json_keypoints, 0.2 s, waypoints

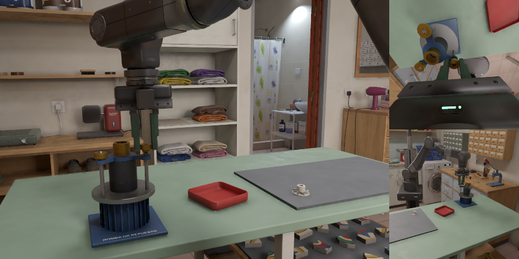R 495 459 184, -2 -2 -100, 29 -96 2, 24. Camera -165 350 318, 99 1 -16, 1 -100 -1
{"arm": {"points": [498.0, 461.9, 303.7, 489.1, 480.5, 183.4, 501.9, 438.0, 184.1]}}

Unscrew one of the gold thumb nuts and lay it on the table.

{"arm": {"points": [498.1, 459.9, 329.4, 489.8, 477.0, 209.1, 501.4, 437.8, 209.7]}}
